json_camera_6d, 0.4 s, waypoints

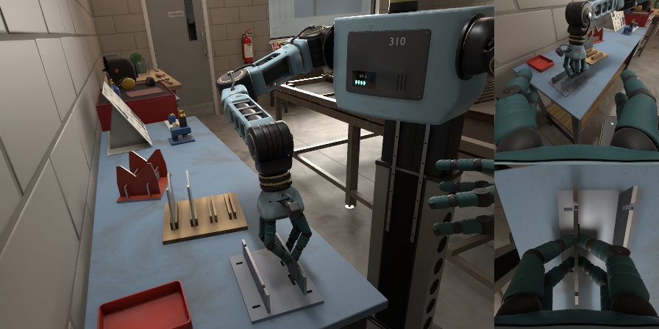R 78 170 642, 18 96 22, -95 22 -20, 0, tips 19 -8 129, 19 7 130, -19 7 131, -19 -7 131. L 279 41 464, -81 9 58, 52 -36 78, 112, tips 19 66 131, 19 -66 131, -19 -66 131, -19 66 131. Base. Camera 477, -8 -92 -39
{"right": {"position": [0.078, 0.170, 0.642], "rotation": [0.244, 0.174, -0.954, -0.954, 0.221, -0.203], "gripper": 0.000, "thumb": [0.019, -0.008, 0.129], "index": [0.019, 0.007, 0.130], "middle": [-0.019, 0.007, 0.131], "ring": [-0.019, -0.007, 0.131]}, "left": {"position": [0.279, 0.041, 0.464], "rotation": [-0.279, -0.928, -0.245, 0.517, -0.360, 0.776], "gripper": 0.112, "thumb": [0.019, 0.066, 0.131], "index": [0.019, -0.066, 0.131], "middle": [-0.019, -0.066, 0.131], "ring": [-0.019, 0.066, 0.131]}, "base": [0.000, 0.000, 0.000]}

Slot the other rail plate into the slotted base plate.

{"right": {"position": [0.078, 0.172, 0.642], "rotation": [0.242, 0.174, -0.955, -0.954, 0.220, -0.202], "gripper": 0.000, "thumb": [0.020, 0.013, 0.117], "index": [0.018, -0.028, 0.103], "middle": [-0.020, -0.031, 0.100], "ring": [-0.020, 0.030, 0.101]}, "left": {"position": [0.279, 0.041, 0.464], "rotation": [-0.279, -0.929, -0.244, 0.518, -0.359, 0.777], "gripper": 0.112, "thumb": [0.019, 0.066, 0.131], "index": [0.019, -0.066, 0.131], "middle": [-0.019, -0.066, 0.131], "ring": [-0.019, 0.066, 0.131]}, "base": [0.000, 0.000, 0.001]}
